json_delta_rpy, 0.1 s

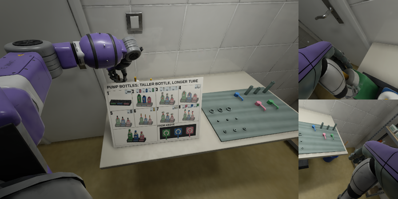R 439 -400 408, 0 0 -100, 100 0 0, 96, tips 15 -12 123, 21 106 124, 4 106 125, -13 107 122. L 457 497 170, 1 0 -100, 21 -98 0, 39, tips 15 -20 125, 23 -73 125, 7 -74 126, -10 -40 66. Base. Head 37 46. Camera 133 49 559, 56 42 -72, 60 -80 0

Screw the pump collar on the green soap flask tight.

{"left": {"position": {"x": 0.0, "y": -0.5, "z": -0.3}, "rotation": {"roll": 0.0, "pitch": 0.2, "yaw": -6.3}, "grip": 0.23, "thumb": {"thumb_x": -0.2, "thumb_y": 0.4, "thumb_z": -1.0}, "index": {"index_x": 0.0, "index_y": -2.3, "index_z": -1.0}, "middle": {"middle_x": 0.1, "middle_y": -2.4, "middle_z": -0.8}}}
